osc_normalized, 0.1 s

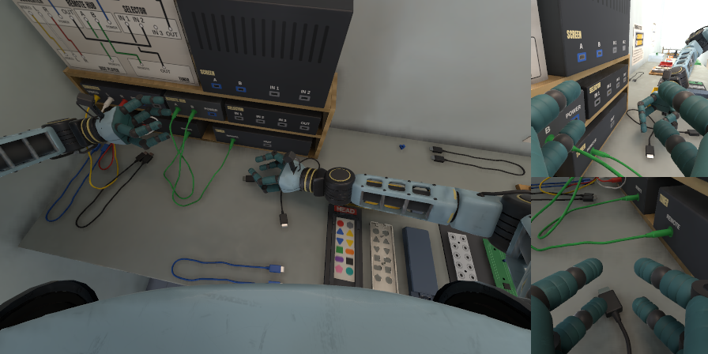R 438 20 858, 40 86 -32, 91 -42 1, 23, tips 19 -21 131, 19 19 130, -19 19 130, -19 -19 131. L 484 242 1006, 15 -98 9, -99 -15 1, 59, tips 19 38 131, 19 -38 131, -19 -38 131, -19 38 131. Base. Head 0 60. Camera 120 1 1376, 49 0 -87, 0 -100 0

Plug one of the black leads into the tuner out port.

[0.001, 0.009, -0.008, -0.001, 0.000, 0.106, 0.53, 0.000, 0.000, 0.008, 0.000, 0.000, 0.000, 0.000, 0.000, 0.000, 0.000, 0.000, 0.000, 0.000, 0.000, 0.000, 0.000, 0.000, 0.000, -0.07, 0.000, 0.000, 0.000, 0.000, 0.000, 0.000, 0.000, 0.000, 0.000, 0.000, 0.000, 0.000, 0.000, 0.000, 0.000, 0.000, 0.000]
